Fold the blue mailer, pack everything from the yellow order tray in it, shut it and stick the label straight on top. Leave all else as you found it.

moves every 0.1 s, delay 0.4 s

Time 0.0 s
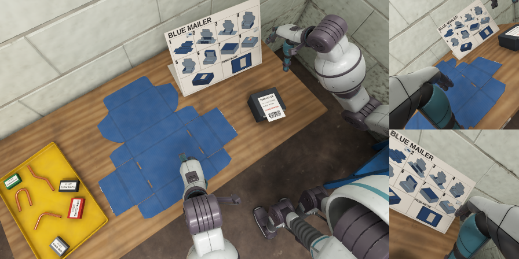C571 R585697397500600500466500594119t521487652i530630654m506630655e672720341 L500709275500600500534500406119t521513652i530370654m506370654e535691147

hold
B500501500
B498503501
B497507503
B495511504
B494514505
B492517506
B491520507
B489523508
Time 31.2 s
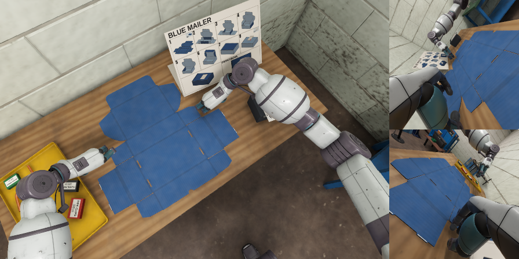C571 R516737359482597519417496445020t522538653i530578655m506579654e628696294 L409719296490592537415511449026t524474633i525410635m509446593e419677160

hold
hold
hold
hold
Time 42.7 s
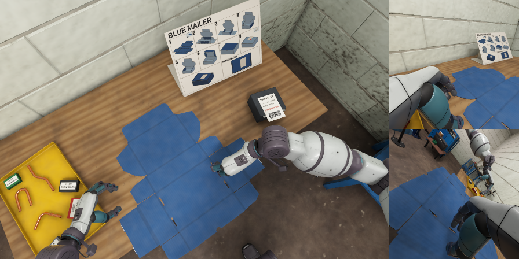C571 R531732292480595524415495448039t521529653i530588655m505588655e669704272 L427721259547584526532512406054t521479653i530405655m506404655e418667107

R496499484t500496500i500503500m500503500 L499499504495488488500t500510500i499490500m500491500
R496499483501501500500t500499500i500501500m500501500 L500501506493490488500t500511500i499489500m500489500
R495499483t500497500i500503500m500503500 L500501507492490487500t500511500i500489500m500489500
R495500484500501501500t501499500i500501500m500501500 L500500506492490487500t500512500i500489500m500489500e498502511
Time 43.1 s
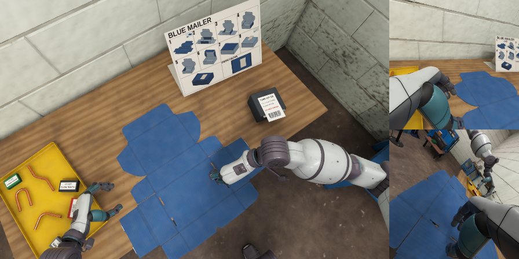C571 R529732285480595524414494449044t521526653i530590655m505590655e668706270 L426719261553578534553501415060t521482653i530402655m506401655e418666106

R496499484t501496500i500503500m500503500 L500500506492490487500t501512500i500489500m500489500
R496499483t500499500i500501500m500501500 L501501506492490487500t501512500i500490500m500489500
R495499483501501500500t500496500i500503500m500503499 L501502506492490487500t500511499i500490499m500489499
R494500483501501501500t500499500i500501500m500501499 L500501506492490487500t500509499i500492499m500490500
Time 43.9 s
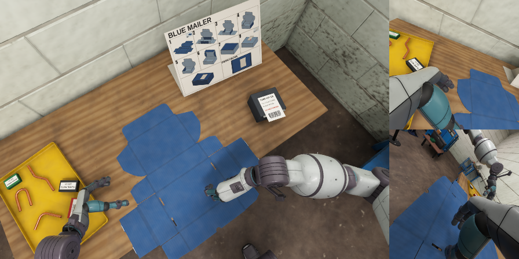C571 R525732269479594526413494451054t521521653i530595655m505595654e665712265 L427719266571560538568457441118t521512652i530373654m505373655e417670114

R498503493 L500501505492490487500
R498503495 L501500506493490487500
R498503497 L502501506493491487500
R499503497 L501502506492491487500e498501511
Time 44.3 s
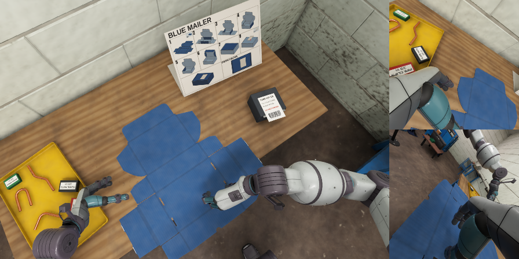C571 R524732264479594526413494452058t521519653i530597655m505598654e663714263 L427719268575552542566440456119t521514652i530372654m505370655e417672118

R499503496 L501501506492490487500
R498504496 L502501506492490487500
R498504496 L502501505492490487500
R499504496 L502501505492491487500
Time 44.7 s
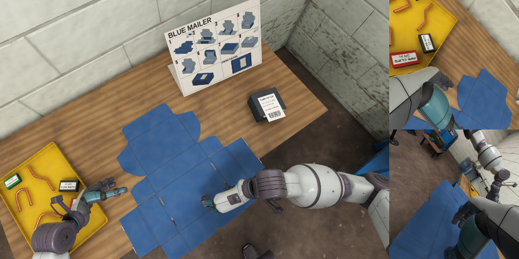C571 R523733262479594527412494452060t521518653i530598655m505599654e662716262 L428719271578541548557423472119t521514652i530372654m505370655e417674122

R499504497 L501500505492491487500
R499504497 L502501505493491488500
R499504497 L504504505496495493500
R499503497 L506507505
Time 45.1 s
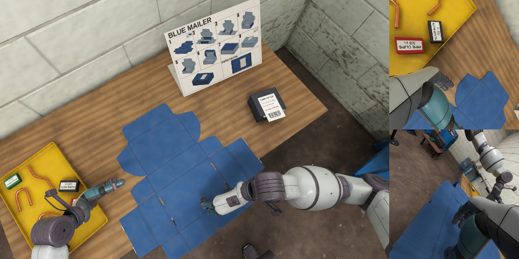C571 R522735261479594527412494452060t521518653i530598655m505599654e662717261 L429719274577532555543410491119t521514652i530372654m505370655e417675126

R499503497 L507507505
R499503497 L507507504
R499503498
L501502501
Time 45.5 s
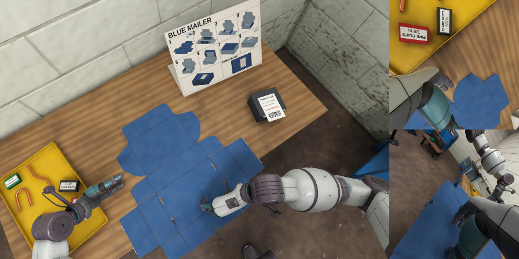C571 R522736259479594526412494452060t521518653i530598655m505599654e661719259 L430720276576526560531405502119t521514652i530372654m505370655e417677130

hold
hold
R500502500
R500504500
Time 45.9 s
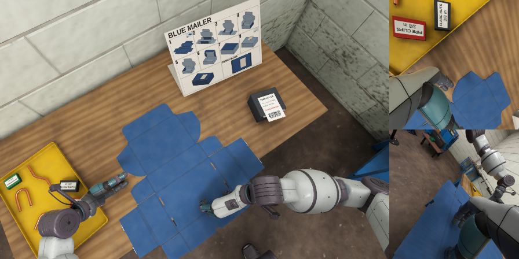C571 R521737258479594526412494452060t521518653i530598655m505599654e661719259 L432722277576526560531405502119t521514652i530372654m505370655e418678131

R501505500
R501504500
R500504500
R500504501 L500500500
R500504501
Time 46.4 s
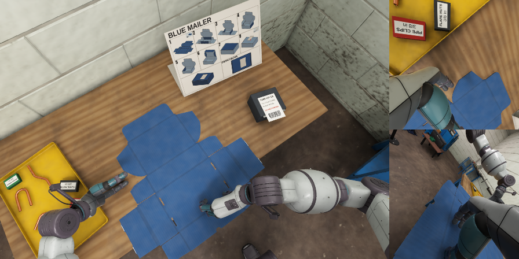C571 R521738258479594526412494452060t521518653i530598655m505599654e661719258 L432722278576526560531405502119t521514652i530372654m505370655e418678131

R500504501t502499500
R500504501
R500504501
R500505501t502499501
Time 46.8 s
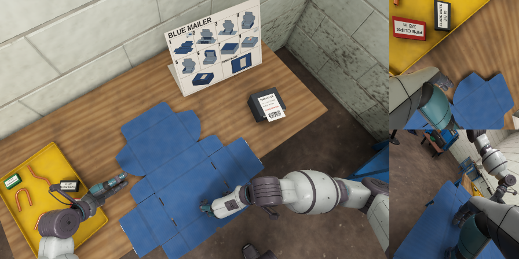C571 R521739258479594527412494452060t520518653i530598655m505599654e662719258 L432722277576526560531405502119t521514652i530372654m505370655e418678131

R500505501
hold
hold
Rt502499500
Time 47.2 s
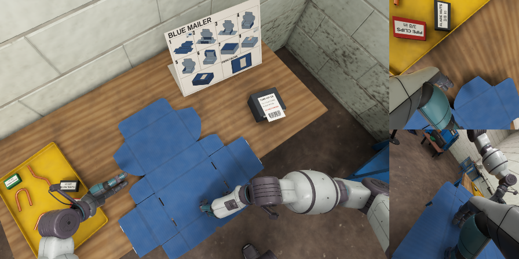C571 R521740258479594527412494452060t521518653i530598655m505599654e662719258 L432722277576526560531405502119t521514652i530372654m505370655e418678131

hold
hold
hold
hold
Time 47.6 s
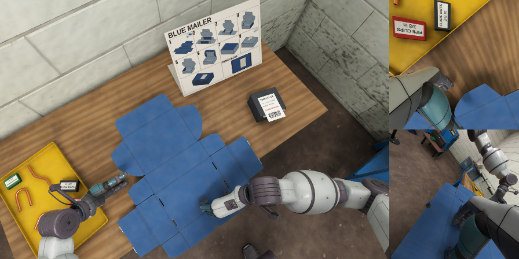C571 R521741258479594527412494452060t521518654i530598655m505599654e662719257 L432722277576526560531405502119t521514652i530372654m505370655e418678131

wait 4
Rt503499500
hold
hold
Rt502499500
hold
hold
hold
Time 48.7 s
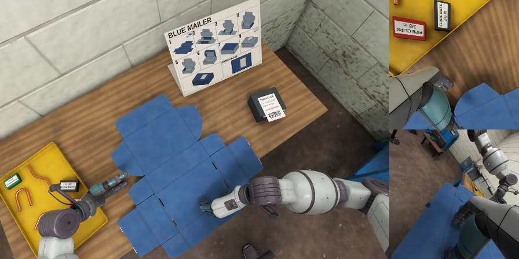C571 R521741258479594527412494452060t522518653i530598655m505599654e662719258 L432722277576526560531405502119t521514652i530372654m505370655e418678131

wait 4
Rt501499500
hold
hold
L502500501
Rt501499501 L510500507498500498500
L520501513496501496500
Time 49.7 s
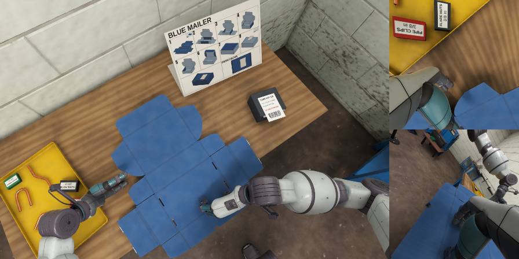C571 R521741258479594527412494452060t522518653i530598655m505599654e662719258 L432722277576526560531405502119t521514652i530372654m505370655e418678131

L524501516496502496500
R501502501500500501500 L524500517496502496500
Rt501499500 L523500517496501496500
L523500516496501496500e503503522
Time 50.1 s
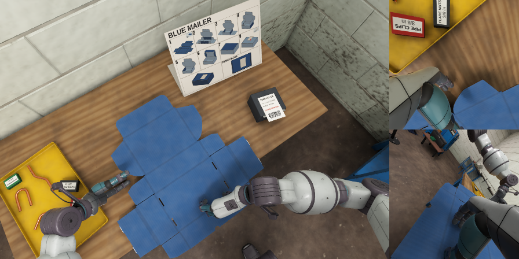C571 R521741258479594527412494452061t521517654i530598655m505599654e662719257 L437722280577525559528404504119t521514652i530372654m505370655e418680134

L524500516496501495500
L522500515496502496500
Rt500499500 L514501510
L505499504500500499500
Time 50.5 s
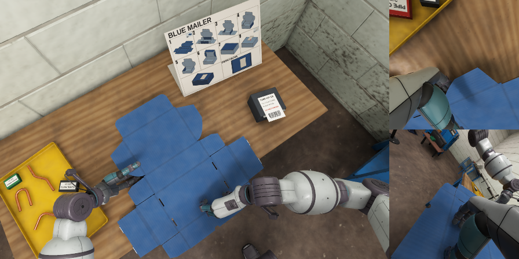C571 R521741258479594527412494452060t522518654i530598655m505599654e662719257 L447722287579524556523403509119t521514652i530372654m505370655e420682144

hold
L500501499500500500500
Rt500499499 L499500500
R500499501
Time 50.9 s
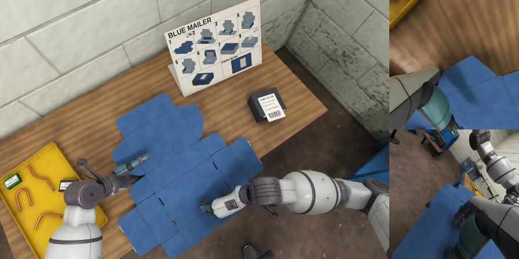C571 R521741258479594527412494452060t522518654i530598655m505599654e663719257 L453722291581523554519403512119t521514652i530372654m505370655e421684150

R499496501
R499493501
R499493500t500501500 Li500498499
R499493501t500501501
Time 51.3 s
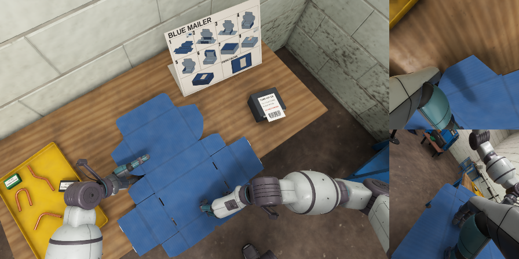C571 R521741258479594527412494452061t522518653i530598655m505599654e663719257 L453722291581522554519403512119t521514652i530372654m505370655e421684150

R499493501t500500501i500501500m501501500 Li500497499
R498493502
R497494502501499500500t500499500m500501500 Li500495498
R494495505503499501500t500496500i500505500m500504500 Li500497499
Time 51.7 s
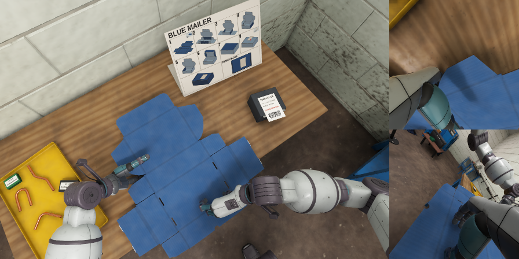C571 R521738259478594527412494452061t522517653i530598655m505599654e662719258 L453722291581522554519403512119t521514652i530373654m505370655e421684150

R491497508504499502500t500499500i500501500m500501500
R488498509505499503500t500496500i500504500m500504500e491506499
R487498509505500503500t500499500i500501500m500501500
R487498509505500503500t500495500i500505500m500505500
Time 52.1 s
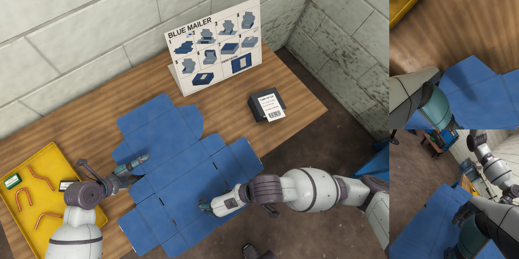C571 R519735260478593529413494451064t522516653i530600655m506600654e660718260 L453722291581522554519403512119t521514652i530371654m505370655e421684149

R488498510506499503500t500499500i500501500m500501500 Li500501500
R488498510505499502500t500496500i500504500m500504500
R488497509505499502500t500498500i500501500m500501500 Li500501501
R488497509505499503500t500495500i500504500m500504500 Li500501501
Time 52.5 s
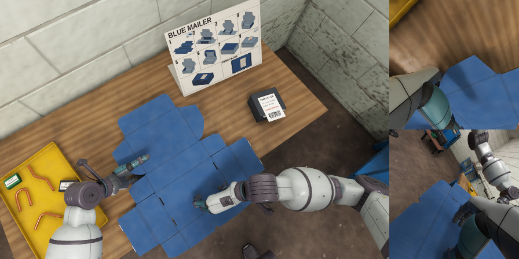C571 R514734264474590535414494450070t521513653i530603655m506603654e656720260 L453722291581522554519403512119t521514652i530368653m505370655e421684149

R488498509505499503500t500498500i500501500m500501500
R489497509505499503500t500496500i500504500m500504500
R490498509505499503500t500493500i500507500m500507500 Li501501500
R493501507504500502500t500490500i500510500m500510500
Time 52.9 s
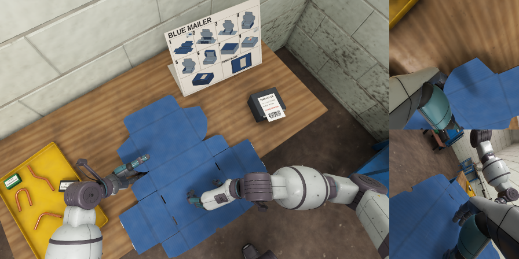C571 R509733268471587541414495449076t521510654i530606655m506606654e653721262 L453722291581522554519403512119t521514652i530368653m505370655e421684149

R496505504t500489500i500511500m500511500
R498507502t500489500i500511500m500511500
R499508502t500489499m500511500 Li500501501
R499508502t500491498i500506499m500510500 Li499501501
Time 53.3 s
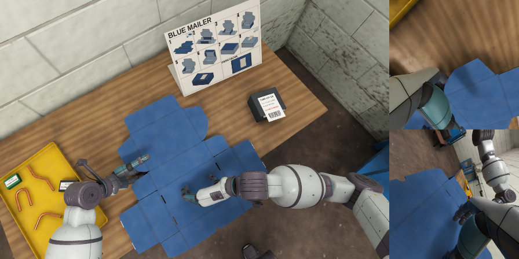C571 R504732273467582546415496447087t521504654i530612655m506612654e650721263 L453722291581523554519403512119t521514652i530371653m505370655e421684149

R499508502i500505499m500506500 Li499501500
R498508502i500505499
R498508502i500504499
R499509502t501499500 Li500496499
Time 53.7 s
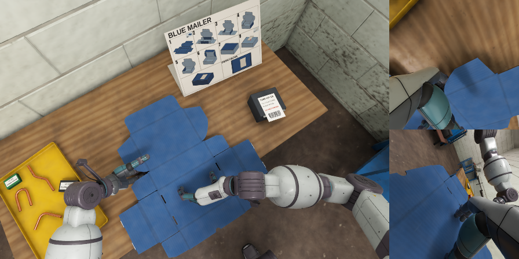C571 R504735274467582547415496447115t521490653i530625655m506626654e650722262 L453722291581522554519403512119t521514652i531370653m505370655e421684149

R499511502 Li500495498
Li500494498
R500507502
Rt503500500
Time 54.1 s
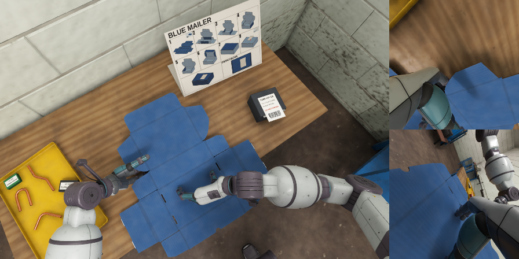C571 R503738274467582547415496448119t520486652i529630654m506630654e649723261 L453722291581522554519403512119t521514652i530374655m506370655e421684149

Li500498499
Ri502501500
Rt503500501 L503499501501501499500i501500500m501500500
Rt504500501 L506498502504503497500
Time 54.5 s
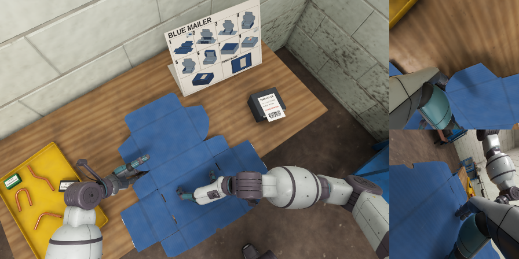C571 R503739274467582547415496448119t520486652i529630653m506630654e649723261 L453722291581522554519402512119t521514652i530369653m506370654e421684149

L508498503505504496500
L509497504505504496500i499500500m499500500
Rt503504502i503502499 L509497504505504496500i499501500
Rt502506502 L509497502506504496500m499501500
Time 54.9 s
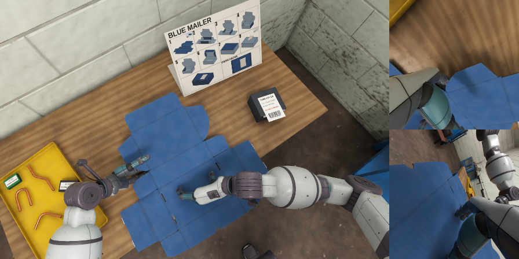C571 R503739275467582547415496448119t520485651i529629654m506630654e650723261 L454722291582520553518402510119t521514652i530369653m506369654e421685149

Rt502507503i503503499 L507495499506503496500i499503501
Rt502509503 L504494496507503496500i499503501
Rt502509503i503506498 L503494495507503496500
Rt502509503 L502495494507503496500i499504501m498504501
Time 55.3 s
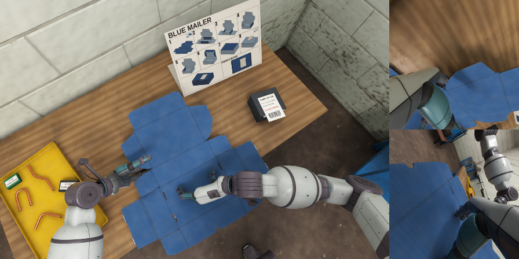C571 R503739275467582547415496448119t522481650i529627654m506630654e650723261 L457721292587511548513401500119t521514652i530368653m507368654e423688150

Rt502510503 L502494495508503496500
Ri504505498 L503495494508503497500m498505501
Rt503507502 L503495494508502498500
Rt504505501i504505498 L503495493507502498500i501503501m499506501
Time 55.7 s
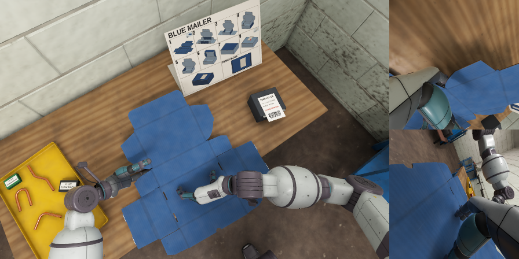C571 R503739275467582547415496448119t522483650i529628654m506630654e650723261 L457718289589503545508401490119t521514652i529370653m506367654e424690147

Rt501503501 L503495493507501498500i501504501e501502488
Rt503502501i503506498 L504495493507501499500i501505501m499507501
Rt500501500 L504496493507501500500i500506502
Rt501500500 L504495493507500500500i500508502m499507501
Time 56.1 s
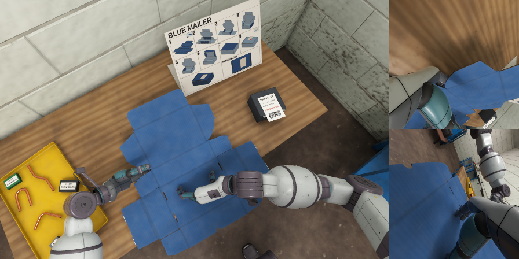C571 R503739275467582547415495448119t521485650i530628654m506630654e650722261 L457716286591496541506403478119t521514652i529372653m506367654e426692143

Rt504501500 L505495493507500500500i500508503m499507502
L505495493506501501500i500505501
Rt500504501 L505496493506501502500
Rt505504502i502501500 L505496493506500502500i500501500m500504501
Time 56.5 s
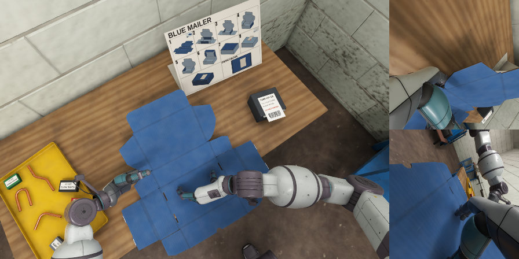C571 R503739275466582547415495448119t520483649i530632653m506630654e650722261 L458714283591493540507405469119t521514652i530376655m505369654e426693139

Rt502505502i502500500 L505496493506500503500i500496498m500502500
Rt500506502i502499500 L505497493506501503500i500492497m501501500
Rt505506502i501498501 L503498496i500490497m501500500
Rt505507503i501497501 Li500489496m501500500
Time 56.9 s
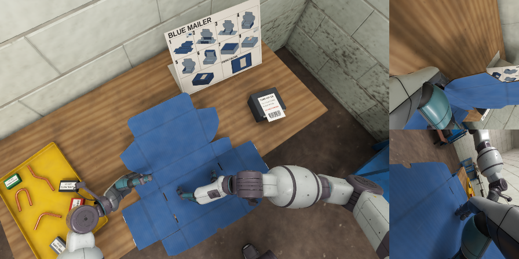C571 R503739275467582547415495447119t520483649i531633652m506630654e650722261 L460712280592493539510409460115t522514652i530383657m505373655e426694133

Rt504507502 Li500489496
Rt506506502i500496502 Li500490496m500501500
Rt505506502i499496502 Li500491496m500501500
Ri499495502 Li501491497
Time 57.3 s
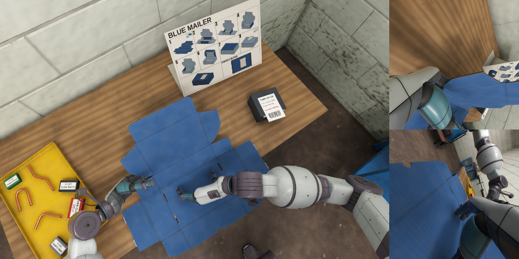C571 R503739274467582547415496448119t520485651i532633652m506630654e650723261 L461711278592493538512412454119t522514652i530377656m506371655e427694129

hold
Ri499496501
Rt504503501
Lm500504501
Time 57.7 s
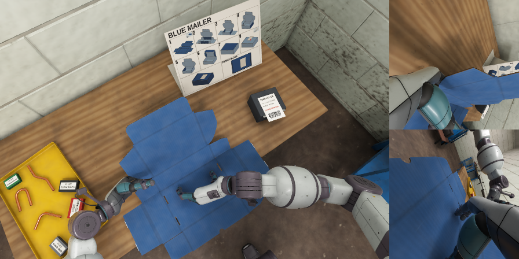C571 R503739275467582548415497447119t522487651i531631653m506630654e649723261 L461711278592493538512412454119t522514652i530371654m506369654e427694129

Li500502500m500505501
Rt504504501 Li500503501
Li500503501
Rt504505501 Li500503501m500506501
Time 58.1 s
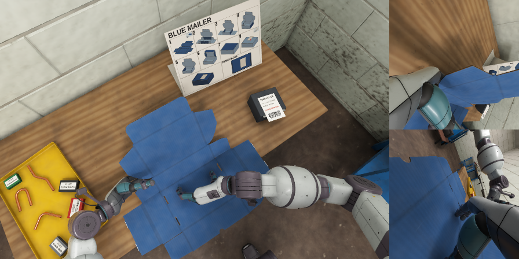C571 R503739275467582548415497447119t522487652i529629654m506630654e649723261 L461711278592493538512412454119t522514652i530365652m506368654e427694129

hold
Ri501498500 Li499502501m500506501
R500504501t504502500i501499500 Li499502501
Lm500506501
Ri501497501
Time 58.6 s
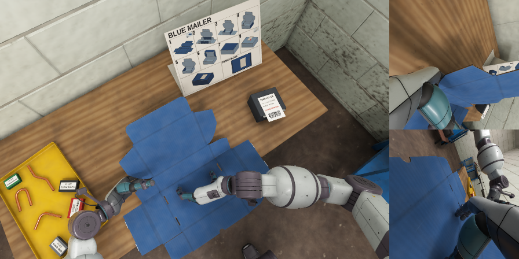C571 R503739275467582548415497447119t522488652i529629653m506630654e649723261 L461711278592493538512412455119t521514652i530368653m506368654e427694129

Rt506502501i501494502
Rt505502500i501493502
Rt503503500i500491502 Li501500499
Rt503503500i500491502 Li501499499
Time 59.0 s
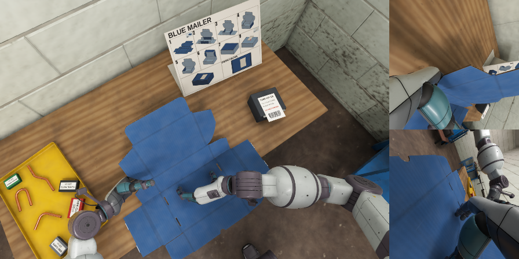C571 R503739275467582548415497447119t522489652i530629653m506630654e649723261 L461711278592493538512412455119t521514652i529371654m506370654e427694129

Ri500492502
Ri501492502 Li500498500m500504501
Ri501492502 L501499500
Ri501492502 L503499498502500501500
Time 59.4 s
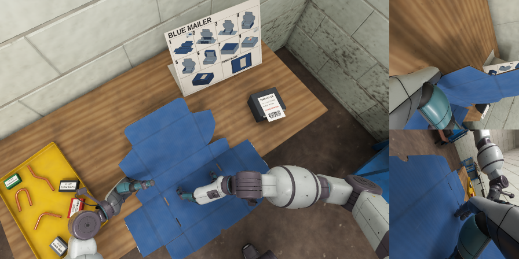C571 R503739275467582548415497447118t523489651i530624654m506630654e649723261 L461711278592493538512412454119t521514652i530372654m506370655e427694129

R500506501i501492502 L505499495503499502500
R500507501i501492502 L507499493503499502500m500504500
L507499493504500502500i500501500
L507500493504500502500m499503500
